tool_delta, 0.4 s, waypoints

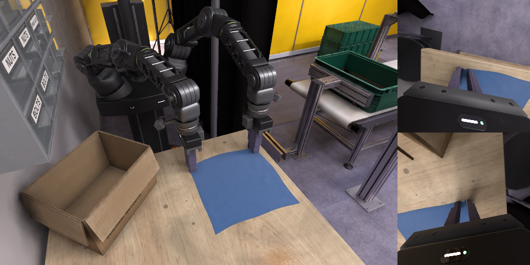R -41 579 560, 2 100 -3, -33 4 94, 21. L 177 579 640, 1 100 -2, 33 -3 -94, 19. Camera 592, -2 62 78, 100 3 0

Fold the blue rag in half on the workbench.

R501495503500501500482 L500505503501500500487
